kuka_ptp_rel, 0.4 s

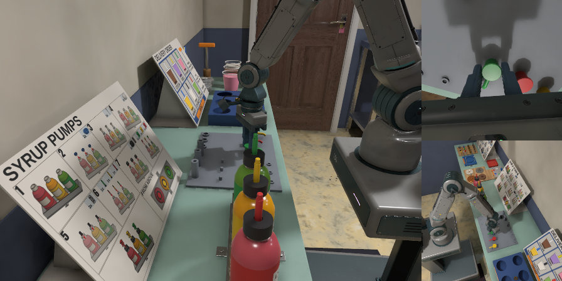R joints -8 24 -22 129 20 30 -55, 435 -52 833, 0 0 -100, 44 -90 0, 29. Torso joints 455. Camera 471 778 1265, 9 -89 -45, -100 -10 0

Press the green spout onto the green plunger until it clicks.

PTP_REL {A1 -4.98, A2 -7.16, A3 -4.61, A4 -1.95, A5 -6.12, A6 8.54, A7 6.16}
GRIP(0.4)
